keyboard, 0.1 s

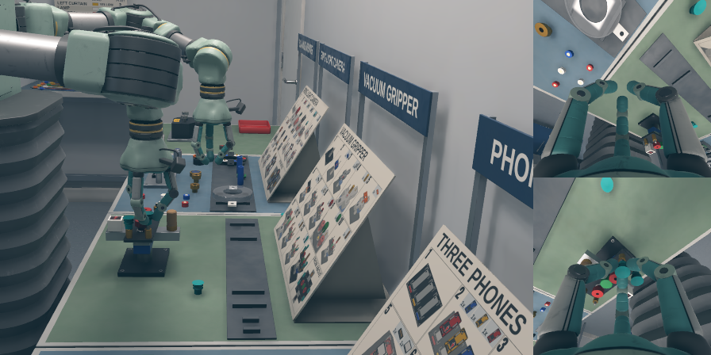R -208 391 1045, 0 100 0, -95 0 -31, 14, tips 0 -15 146, 14 8 146, -12 7 146. L -121 373 1407, 0 100 0, 95 0 -30, 17, tips 0 17 147, 14 -8 147, -15 -8 146. Base. Camera 523, 1 28 96, 100 -4 0

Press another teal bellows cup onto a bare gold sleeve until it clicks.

R> f2 x14 L> x1
